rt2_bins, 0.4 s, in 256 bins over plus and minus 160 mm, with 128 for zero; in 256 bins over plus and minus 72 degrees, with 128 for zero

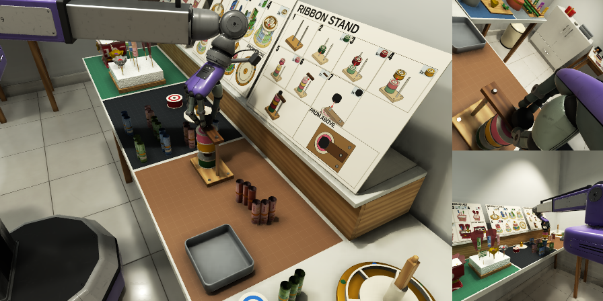R 646 -292 162, 0 0 -100, -91 -42 0, 29, tips 15 25 122, 24 67 123, 7 70 122, -9 32 78, -18 32 70. Base. Camera 444 -988 616, 27 74 -61, 94 -35 0

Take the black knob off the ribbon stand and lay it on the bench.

0 128 128 127 128 128 167 222 128 130 128 128 128 128 128 127 128 128 128 128 128 128 128 128 128 128
